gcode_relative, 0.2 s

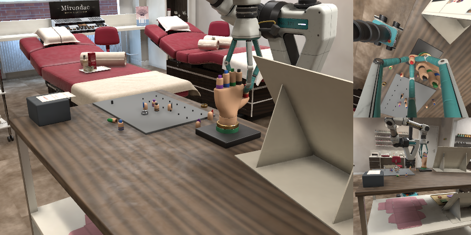R 363 42 999, -2 2 -100, 99 -11 -2, 18, tips 0 -16 198, 14 7 198, -12 6 198. Base. Camera 1196 757 1285, -59 -74 -33, -78 63 -2

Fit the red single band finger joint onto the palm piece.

G91 G1 X0.0 Y0.0 Z0.0 A0.0 B0.0 C0.0 S21.6
M100 (thumb) 0.0 -3.3 0.3
M100 (index) 2.3 1.1 0.3
M100 (middle) -1.6 0.2 0.2
